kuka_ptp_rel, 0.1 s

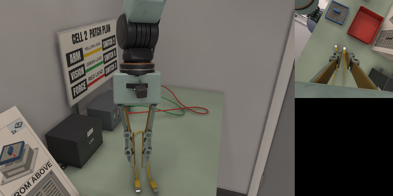R joints 33 36 121 15 34 -155, 549 -272 100, -7 22 -97, 95 32 1, 18. Torso joints 140. Base. Camera 367 200 525, 28 -86 -43, -95 -31 0

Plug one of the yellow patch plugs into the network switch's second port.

PTP_REL {A1 -0.69, A2 -0.15, A3 0.44, A4 -0.37, A5 -0.12, A6 -0.42}
